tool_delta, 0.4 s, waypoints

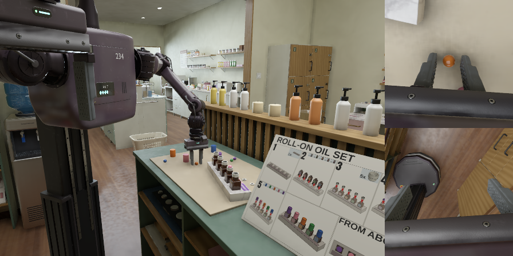R -165 51 267, 0 100 0, -43 0 -90, 110. L 15 451 1171, 0 100 0, -95 0 -32, 34. Base. Camera 478, 0 23 97, 100 1 0

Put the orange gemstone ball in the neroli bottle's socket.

R500500500500500500500 L500500499500500500477 B500500500
